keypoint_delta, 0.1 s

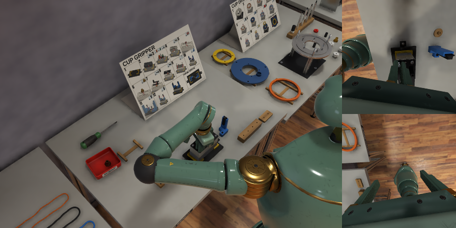R 756 952 880, 0 100 0, 82 0 -57, 110. L 112 1076 734, 0 100 -1, -46 1 89, 8. Base. Camera 1184, 0 76 65, 100 0 0

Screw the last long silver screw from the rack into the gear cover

R500500500 L501509499503501494496501508 B500500500
